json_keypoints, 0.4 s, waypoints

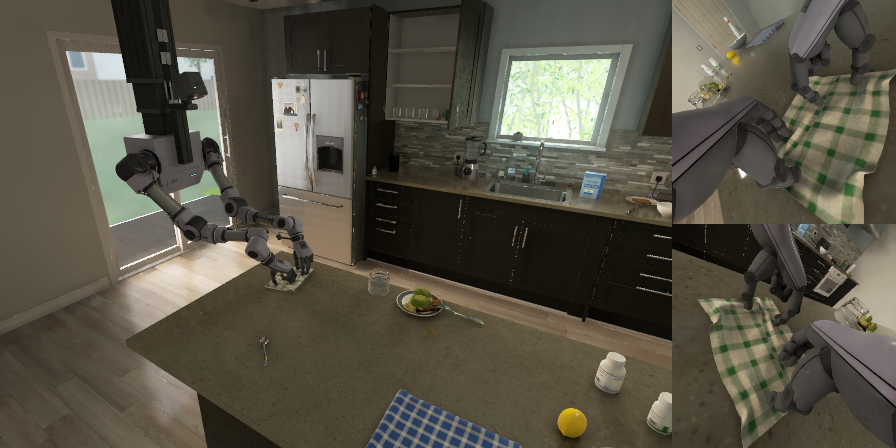R 617 -61 15, -2 4 -100, 76 65 1, 48, tips 15 15 124, 23 78 126, 5 78 125, -11 40 66, -27 38 60. L 641 62 15, -1 -5 -100, -82 58 -2, 47, tips 15 -16 125, 23 -78 125, 5 -78 125, -11 -41 66, -27 -38 59. Base. Camera 1350 -1273 852, -34 86 -37, 93 37 0
{"right": {"points": [619.0, -66.1, 134.9, 591.0, -83.2, 14.6, 642.8, -39.3, 15.5], "thumb": [14.5, 15.3, 123.8], "index": [23.3, 78.1, 125.7], "middle": [5.0, 78.4, 125.1], "ring": [-11.3, 39.7, 66.1], "little": [-27.0, 37.5, 59.8]}, "left": {"points": [642.6, 68.2, 135.3, 613.5, 81.4, 14.8, 668.5, 42.7, 16.0], "thumb": [15.1, -15.9, 124.6], "index": [23.3, -78.2, 125.5], "middle": [5.0, -78.2, 125.3], "ring": [-11.4, -40.6, 65.7], "little": [-27.1, -37.9, 59.1]}, "base": [0.0, 0.0, 0.000]}

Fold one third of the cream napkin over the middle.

{"right": {"points": [618.2, -66.1, 133.3, 589.7, -83.4, 13.2, 641.4, -39.5, 13.8], "thumb": [14.4, 15.2, 123.8], "index": [23.3, 78.0, 125.7], "middle": [5.0, 78.1, 126.0], "ring": [-11.3, 39.4, 66.1], "little": [-27.0, 37.5, 59.9]}, "left": {"points": [640.7, 68.2, 133.2, 611.1, 81.5, 12.7, 666.8, 42.3, 14.0], "thumb": [15.2, -14.5, 124.9], "index": [22.9, -77.9, 125.5], "middle": [5.0, -77.9, 125.4], "ring": [-11.4, -40.6, 64.9], "little": [-27.1, -37.9, 59.2]}, "base": [-6.9, 7.0, -0.011]}
